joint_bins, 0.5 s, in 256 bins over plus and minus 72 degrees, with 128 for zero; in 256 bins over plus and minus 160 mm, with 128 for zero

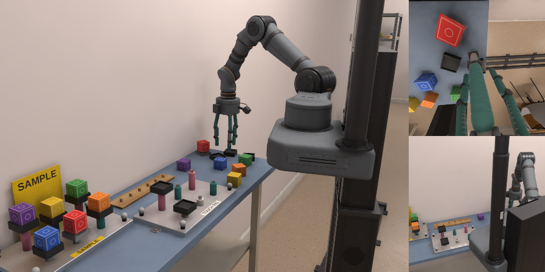R joints 95 -65 47 100 -9 37 -68, 386 -351 47, 1 0 -100, 46 -89 0, 70. Torso joints 794. Base. Camera 46 1133 543, 27 -92 -29, -96 -28 0

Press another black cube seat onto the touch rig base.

127 127 134 128 128 122 132 126 128 128 128 128
